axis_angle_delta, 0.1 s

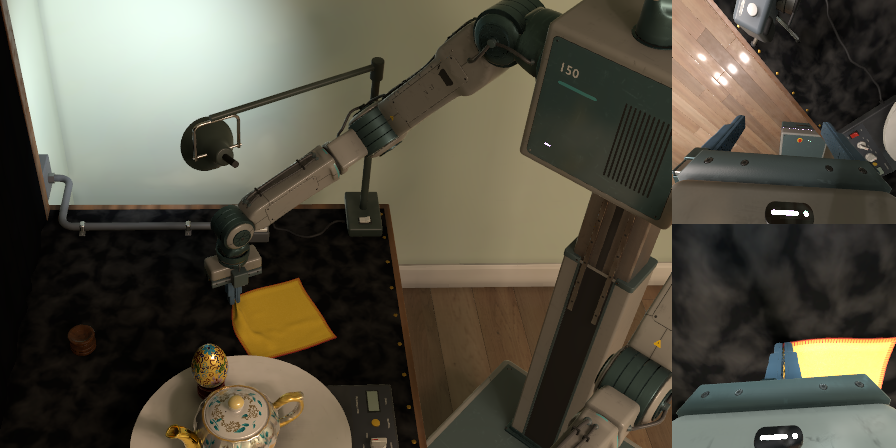R 430 -578 14, 1 -1 -100, -93 38 -1, 2. L 724 239 236, 0 0 -100, 0 -100 0, 110. Camera 1374 432 1543, -57 -45 -69, -66 75 6

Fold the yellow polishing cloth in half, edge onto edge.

right position: 0.0 0.3 0.3; rotation: 0.49 0.87 0.01 0.4; gripper: 0.0
left position: 0.0 0.0 0.0; rotation: -0.19 -0.98 0.09 0.1
